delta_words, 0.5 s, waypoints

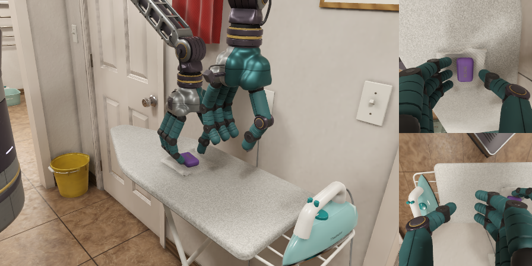R 109 327 777, 1 100 0, -68 0 74, 50, tips 0 -40 232, 37 38 235, 0 38 234, -37 38 234. L -20 492 1028, 1 100 0, 87 -1 50, 72, tips 0 52 232, 37 -49 235, 0 -49 235, -37 -49 235. Camera 1427, 1 38 92, 100 -4 0

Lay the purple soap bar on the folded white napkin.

R right 0 open 1t500500500i500499500m500500500r500499500 L left 25 up 90 away 4 cw 1 open 1t500500500i500500500m500499500r500501500
